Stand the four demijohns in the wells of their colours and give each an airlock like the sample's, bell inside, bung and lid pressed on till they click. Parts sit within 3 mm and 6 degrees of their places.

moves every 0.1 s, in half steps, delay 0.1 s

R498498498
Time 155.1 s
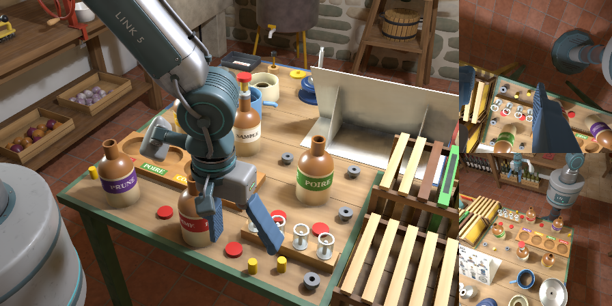C538 R490637365500600500411500546090e428500374

B500497503
B500488510
R498498500 B501475520
B502463531
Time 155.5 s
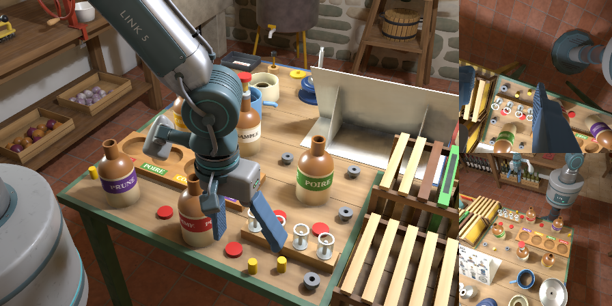C538 R492636366500600500410500544090e430500374

B502453539
B503446545
B503441549
B504438552
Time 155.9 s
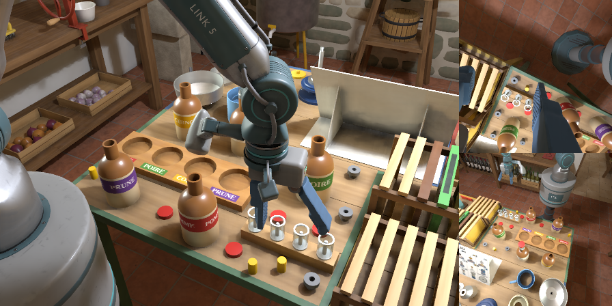C538 R510637372500600500406500534090e448500373

B504438552
B503441549
B503446545
B502454538
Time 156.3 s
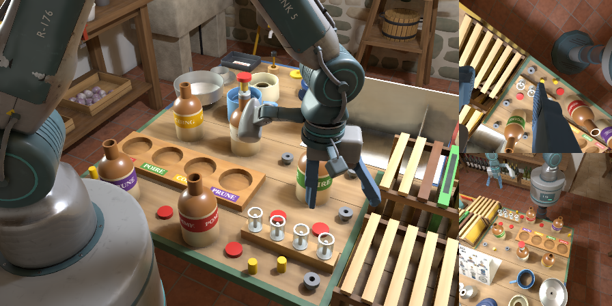C538 R536637385500600500402500518090e471500375

B502464530
B501476520
B500488510
hold
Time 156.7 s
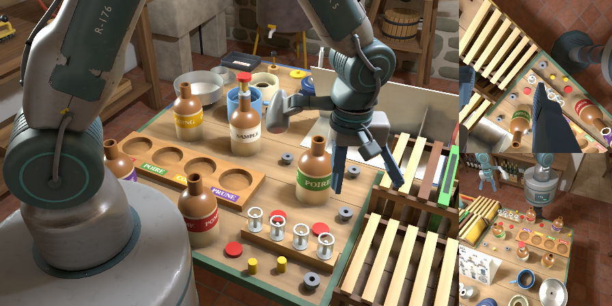C538 R547637393499600499400500510090e485500377

R498496496
hold
hold
hold
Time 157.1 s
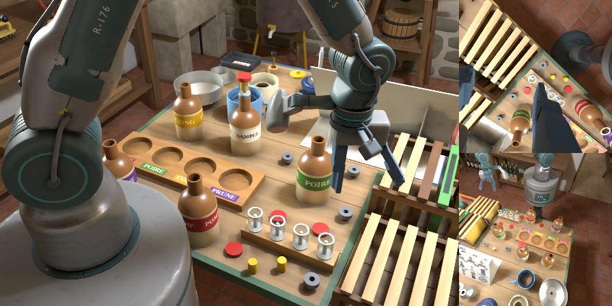C538 R547637392500600500400500510090e486500377

hold
hold
R498492514
R498488536500502500500
R497492567
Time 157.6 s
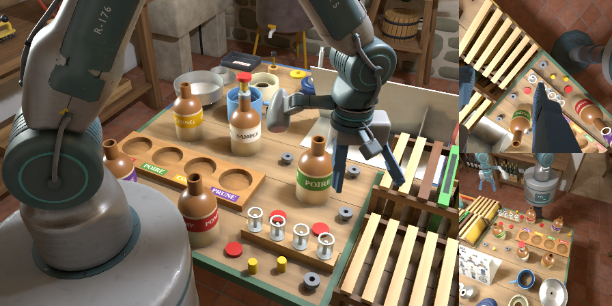C538 R547636394500600500400500510090e486500378

R495502587500502500462
R495508601502504500500
R495510605502504500500
R495510605502504500500
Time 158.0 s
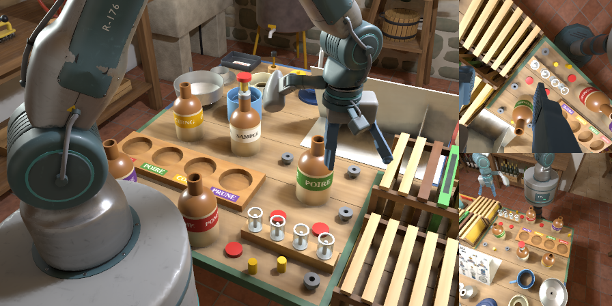C538 R547637412500600499401500512089e487502387

R495512605502504500500
R495514603502506500500
R495514603
R495516603502504500500
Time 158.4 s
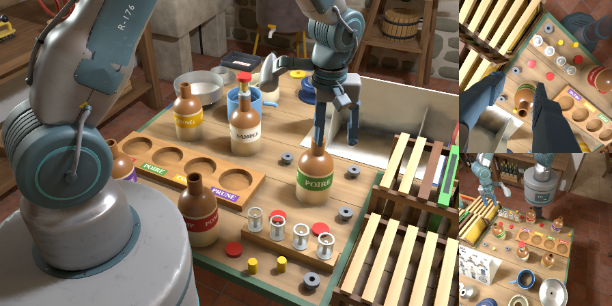C538 R546640435500600499401500516052e489508399

R497522603504504498500
R496534595504504498500
R497544581502504500500
R498546553
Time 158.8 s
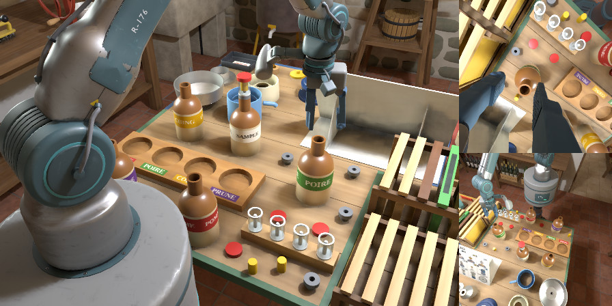C538 R546645457500600499402500519052e491517412

R499538526
R499520506
hold
hold
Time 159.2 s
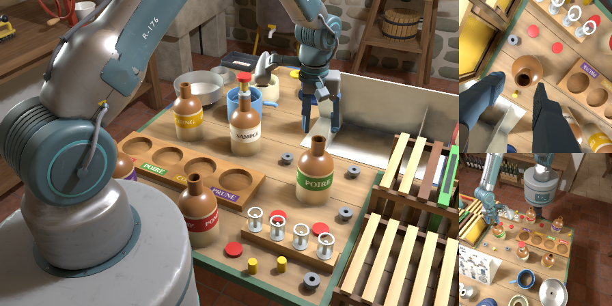C538 R546654465500600499402500520052e494524418

hold
hold
R498498498
R496496496
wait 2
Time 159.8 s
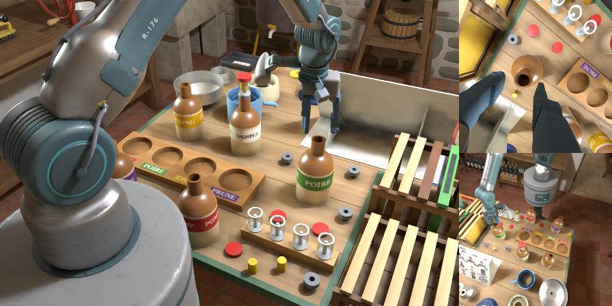C538 R545654465500600500402500520052e494523418

hold
R501510494
R503524492
R505538489
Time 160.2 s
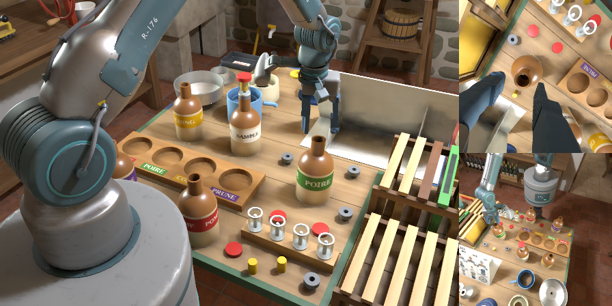C538 R546655464500600500402500520052e494524418

R505544491
R501546494
R498538496
R498526498
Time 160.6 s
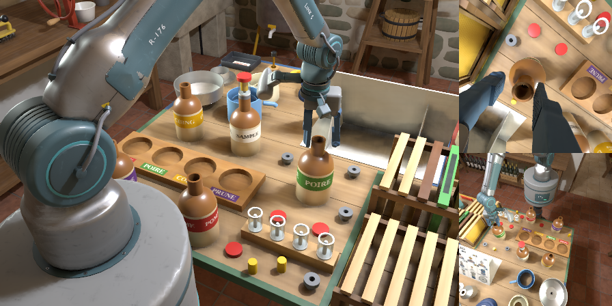C538 R547663463500600500402500520052e498530420

R498514498502502498477
R500506498
R502500498500500500500
hold
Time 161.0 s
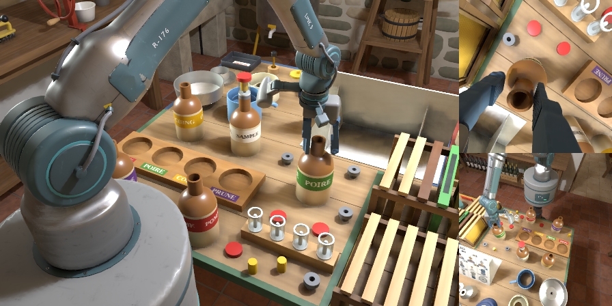C538 R547669463500600500402500521050e499532421

hold
hold
R498496498500500500490
hold
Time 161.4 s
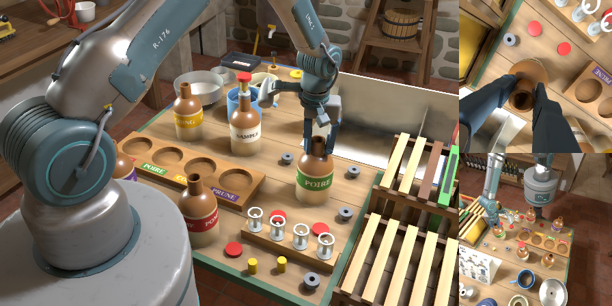C538 R547669463500600500402500521035e499533421

R498494498
R498486498
R498476498
R498458498
R500444500
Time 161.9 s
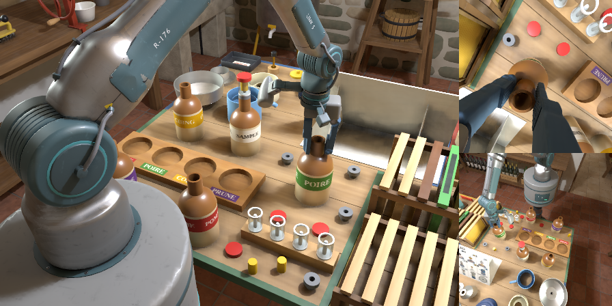C538 R547668463499600499402499521034e499532421

R500440498
R498452498
R498472498
hold
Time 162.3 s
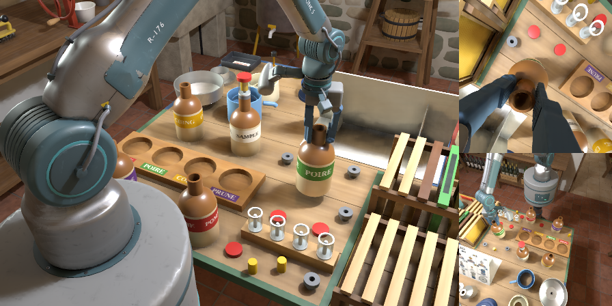C538 R547659463499600500402499521034e496527419

hold
R490478503
R477468507
R455468515
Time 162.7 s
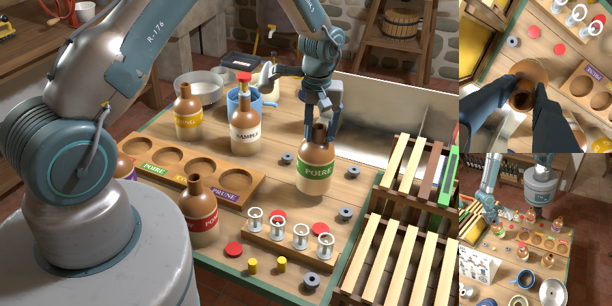C538 R547659463499600500402499521034e496526418

R436472523
R417478531
R407482536
R401486537
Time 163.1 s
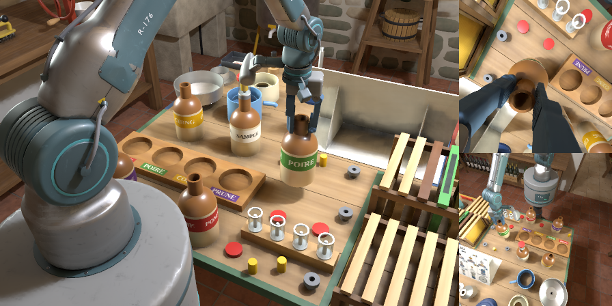C538 R534655468500600500402500521034e488521420

R402486539502500498500
R399488537
R399488537
R399490537
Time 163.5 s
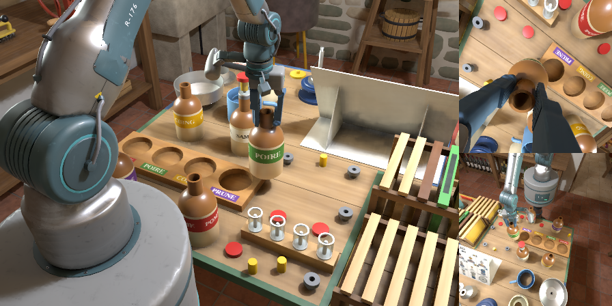C538 R513654477500600500402500521034e476517425

R400490539
R400490539
R400488539
R400488539
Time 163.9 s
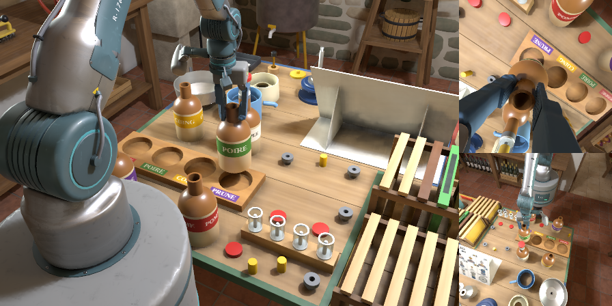C538 R493655485500600500402500521034e465516430

R400488539
R402488539
R402490539
R402492539
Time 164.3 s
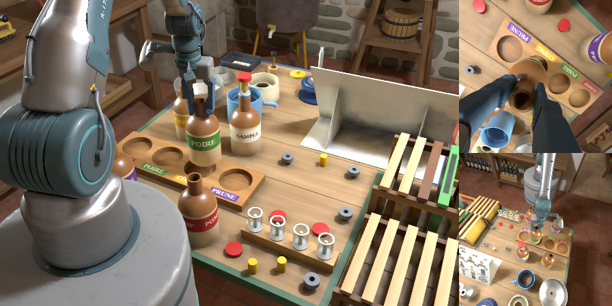C538 R469654494500600500402500521034e453516435

R403492537
R413494533
R427498528
R450500519
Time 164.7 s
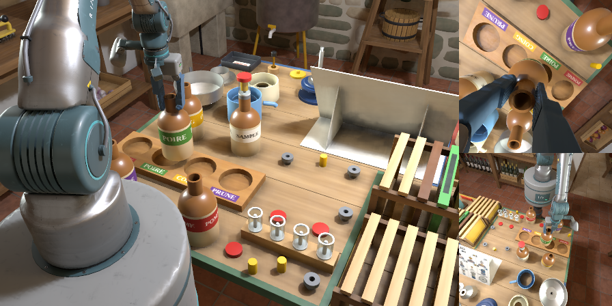C538 R451655502500600500402500521034e442518439

R469502511
R488498505
R498492500
hold
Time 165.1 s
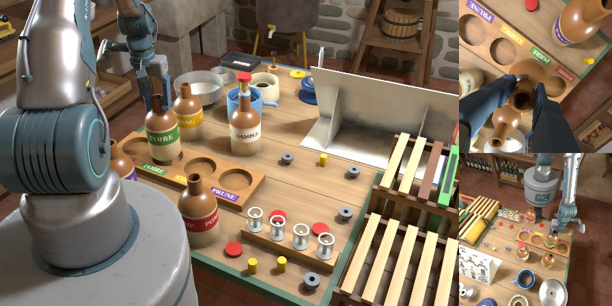C538 R440658506500600500402500521034e438521442

hold
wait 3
R504488498
hold
hold
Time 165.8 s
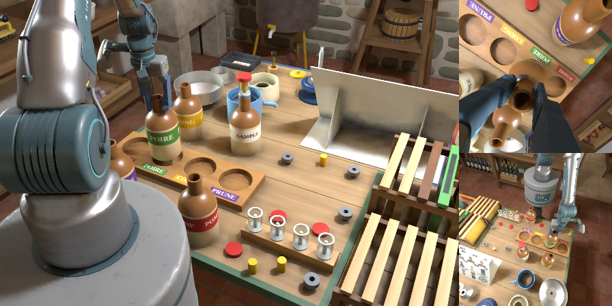C538 R441657506500600500402500521034e438521442

hold
R500498502
R499508506
R501512506500498498500
R500508504
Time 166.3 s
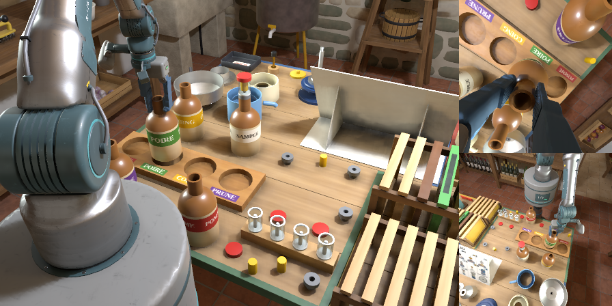C538 R441660507500600500402500521034e438523443

R500506498
R500504496
R502504498
R502506500
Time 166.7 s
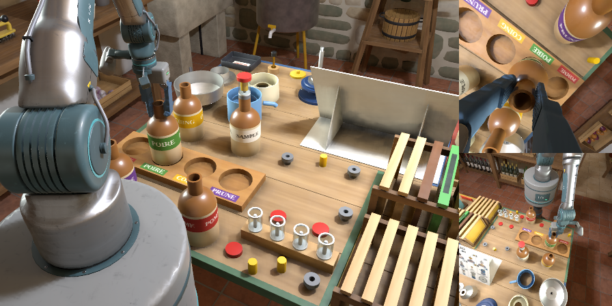C538 R441663507500600500402500520034e438525445

R500508498
R500506496
R500498496
R502500498500500500517
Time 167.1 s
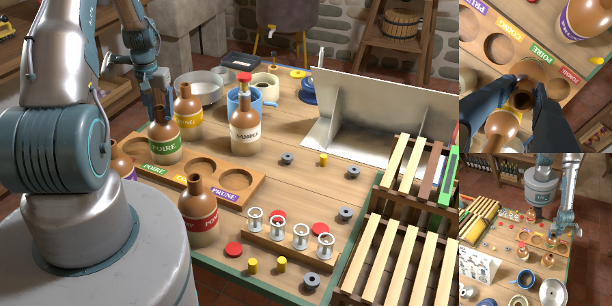C538 R441667508500600500402500520034e438528447

R502500498
hold
hold
hold
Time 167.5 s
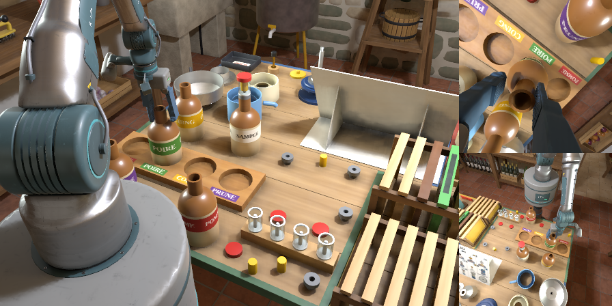C538 R441668508500600500402500520052e438528447

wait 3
R501500494
hold
hold
R502500496
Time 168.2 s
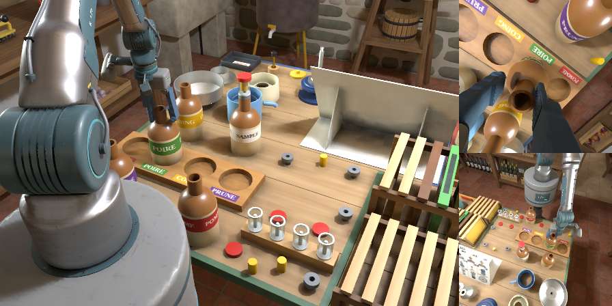C538 R441668507500600500402500520052e438528447

hold
R502496496
R502480496
R500460496
R497438494
R491428487
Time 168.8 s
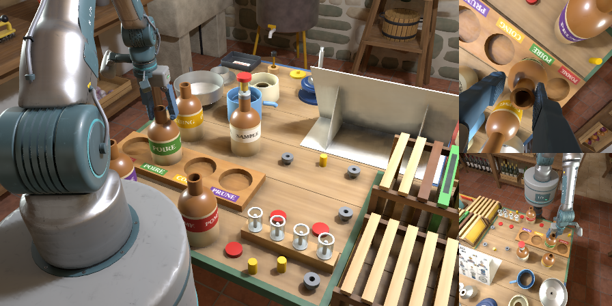C538 R441664507500600500402500520052e438526446

R474440465
R455462440
R443478422
R436488412
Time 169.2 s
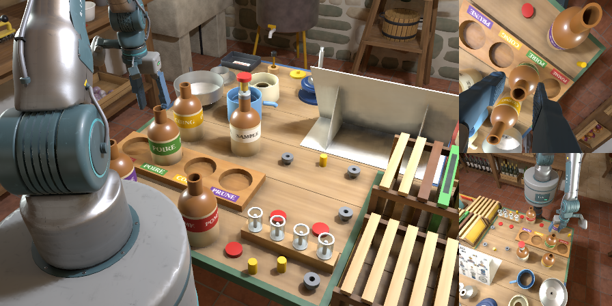C538 R435653500500600501402500520052e435516437

R436494410
R438498412
R440502414
R443506420
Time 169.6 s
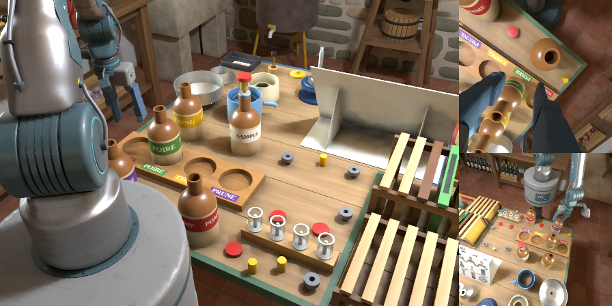C538 R421651481501600501402500520052e427508427

R457510438
R474514461
R488510481
R497502492
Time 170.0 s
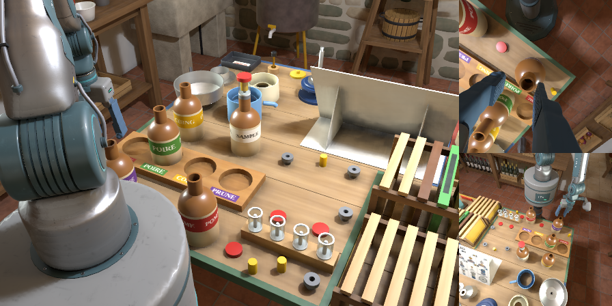C538 R412653469501600501402501520052e421505423

hold
hold
hold
hold
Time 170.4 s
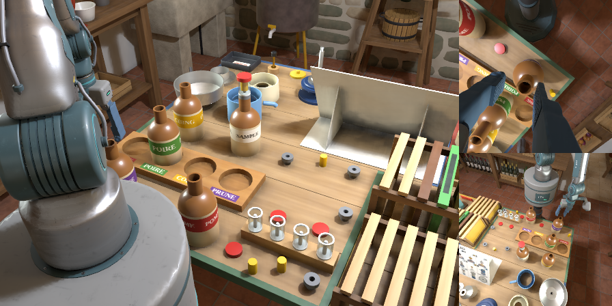C538 R411654468500600500402500520052e421506423

R502496500
hold
hold
hold
R500510504
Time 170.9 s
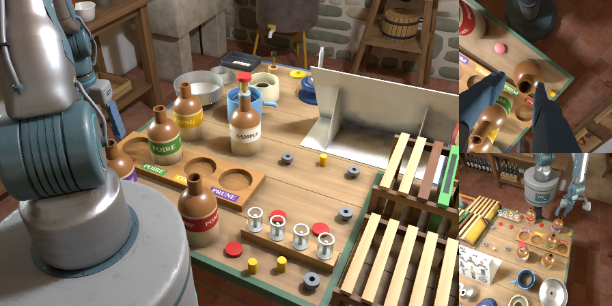C538 R411654468500600500402500520052e421506423

R501524508
R503540508
R503546506
R502544502
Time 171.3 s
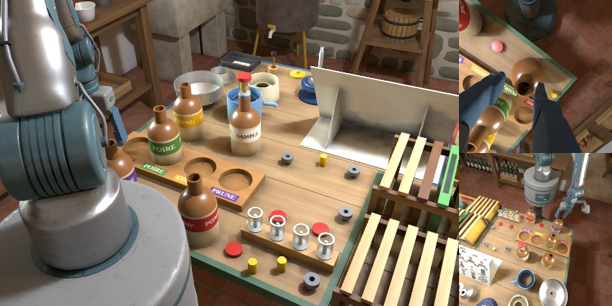C538 R411661470500600500402500520052e420509428

R500538498
R502526496
R502516498502502500477
R504506498
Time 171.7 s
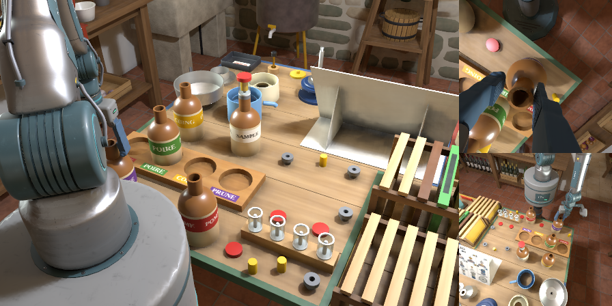C538 R411669470500600500402500520052e419515435

R504500498500500500500
R504496498
hold
hold
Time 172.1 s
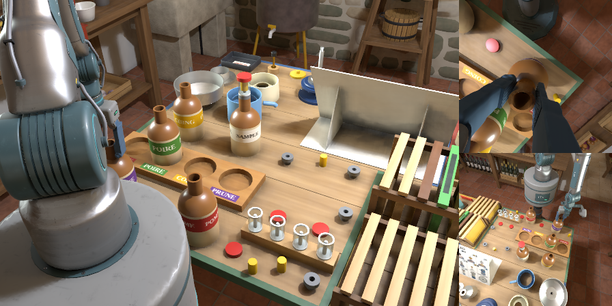C538 R412669470500600500402500521035e419516435

R502496498500500500490
hold
hold
R502488498
R502476498
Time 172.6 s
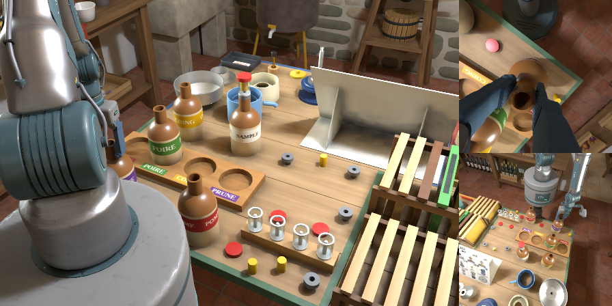C538 R412669470500600500402500521035e419516435

R502458498
R502446500
R502452498
R500464500
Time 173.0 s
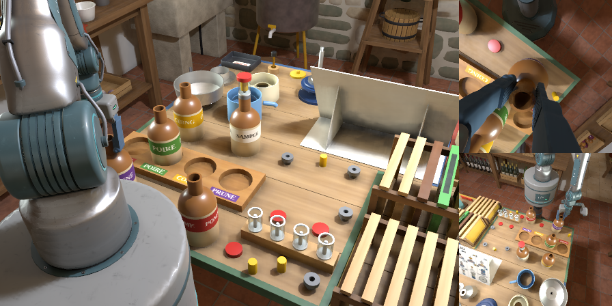C538 R412664470500600499402500521034e420512431

R500468498
hold
hold
hold
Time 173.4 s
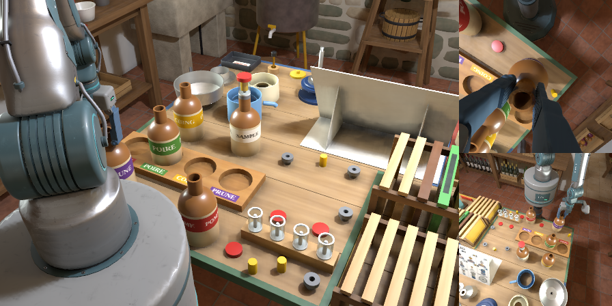C538 R412659470500600500402500521034e421509428

R508476499500502498500
R516462500502508498500
R535454504502514498500
R559456504502520500500
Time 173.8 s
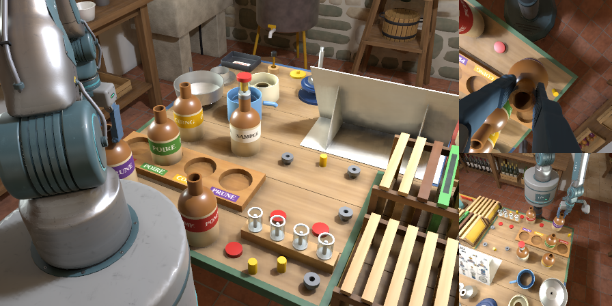C538 R413656470500600500403500523034e422507426

R583464509500528500500
R598472510500532498500
R602480511500534496500
R600484511502536498500
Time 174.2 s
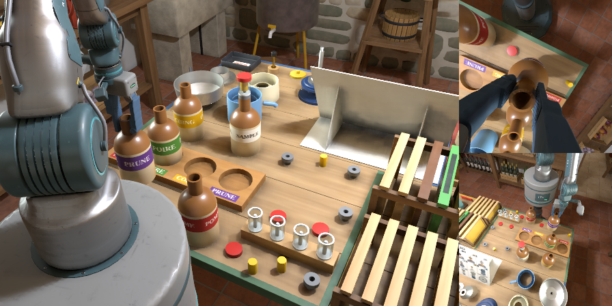C538 R429650472500600499409500542034e432504423

R598488510502536500500
R598490510502536498500
R598490510500536498500
R598490512500536498500
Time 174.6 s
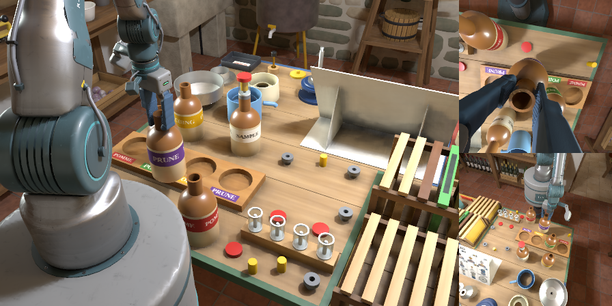C538 R451650475500600501424500565034e443505423

R598490512502536498500
R600490511502534498500
R602494509500534498500
R602500511500534498500
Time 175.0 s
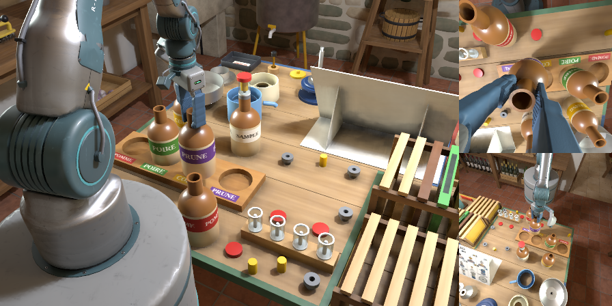C538 R473650477500600500444499583034e455507424

R591508508500530498500
R573512508502524498500
R547516503500516496500
R522516502500510496500
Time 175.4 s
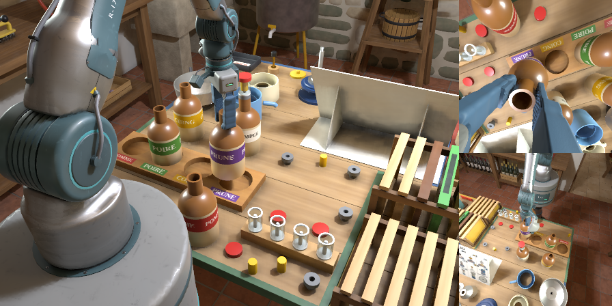C538 R493653479500600501464499593034e466513427

R506506501
hold
R498488498498500500500
hold
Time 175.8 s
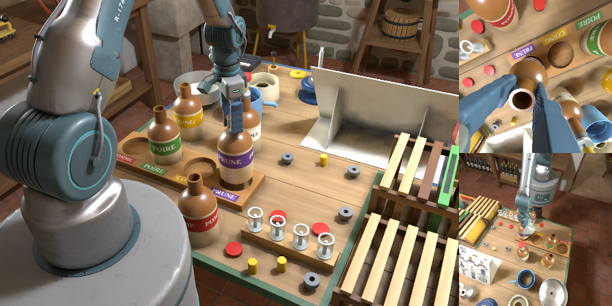C538 R496657480501600501468499595034e468516428

R498490498
hold
R496488496498500498500
R496494498
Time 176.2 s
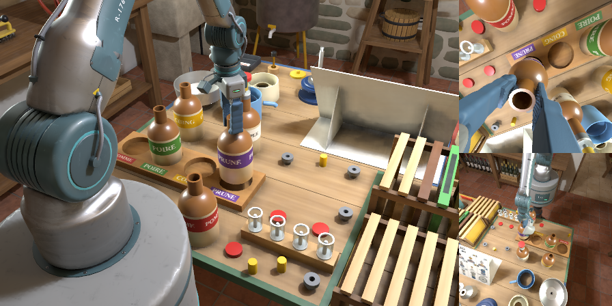C538 R496657480500600501469499595034e469516429

R496504500
R496510500
R498508500
R498506500
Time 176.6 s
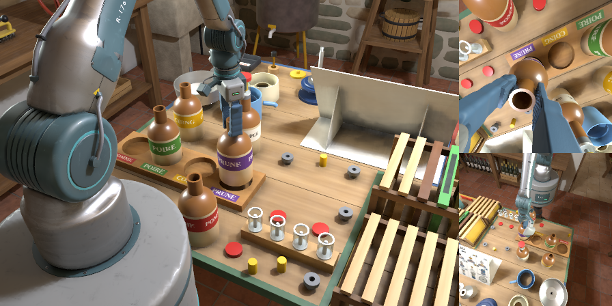C538 R496659480500600500469500595034e469517430

R498506498
R496506496
R498506496
R498506498
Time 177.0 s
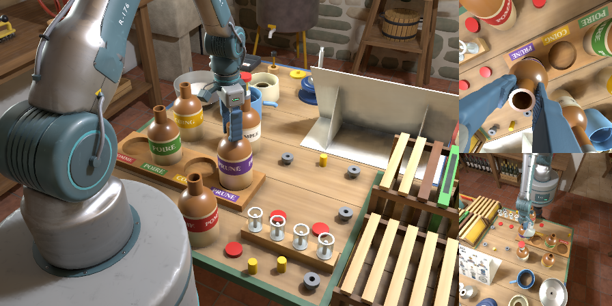C538 R496664480500600500469500595034e470520432

R500508498
R498502498
R498496498
R498500498500500500517
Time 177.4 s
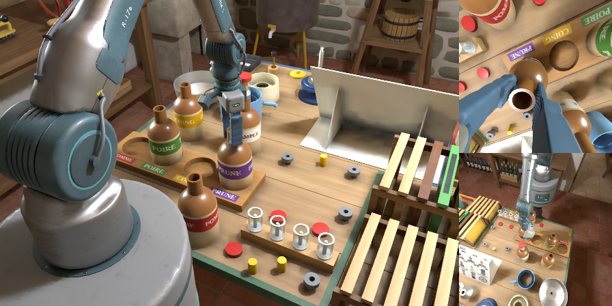C538 R496668480500600500469500595034e471522434

hold
hold
hold
hold
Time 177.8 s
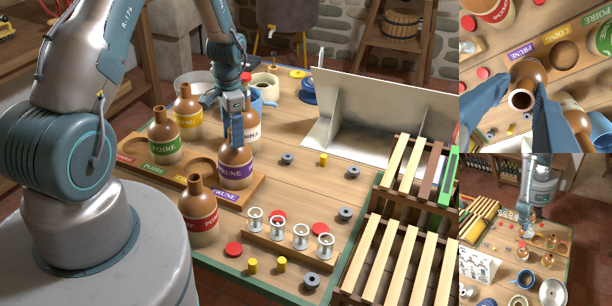C538 R496668481500600500469500595051e471523435

hold
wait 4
R496496498
R494496499
hold
